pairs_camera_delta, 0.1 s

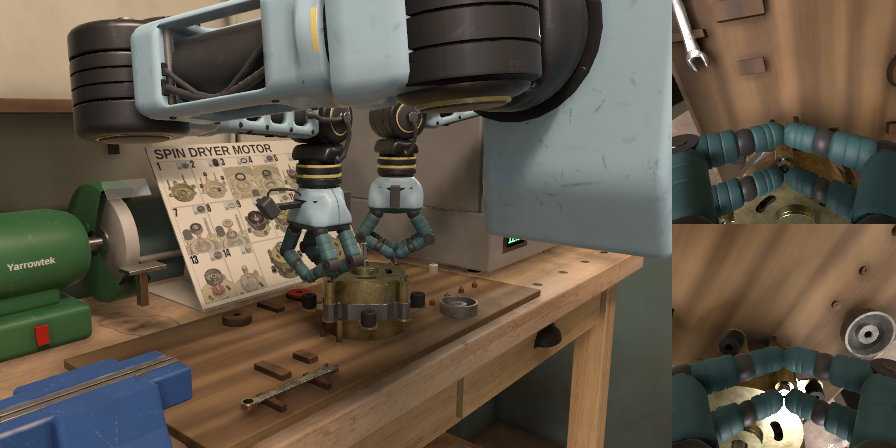R 91 57 934, 0 98 18, 99 2 -12, 0, tips 19 -6 109, 19 7 108, -19 8 109, -19 -9 109. L -22 82 802, 0 98 18, -62 -14 77, 0, tips 18 6 109, 19 -6 109, -19 -8 109, -19 9 109. Base. Camera 318, 0 -98 -18

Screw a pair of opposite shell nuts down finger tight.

R: position x=+11 y=+2 z=-5 rotation rx=+0.6 ry=+35.4 rz=+6.4 thumb thumb_x=+0 thumb_y=+1 thumb_z=+0 index index_x=+0 index_y=-2 index_z=-1 middle middle_x=+0 middle_y=-4 middle_z=-2 ring ring_x=+0 ring_y=+4 ring_z=-2 | L: position x=-5 y=-2 z=+12 rotation rx=+0.1 ry=+35.3 rz=+6.9 thumb thumb_x=+0 thumb_y=-1 thumb_z=+0 index index_x=+0 index_y=+1 index_z=-1 middle middle_x=+0 middle_y=+3 middle_z=-2 ring ring_x=+0 ring_y=-2 ring_z=-1 | base forward=+0 left=+0 turn_left=+0.0
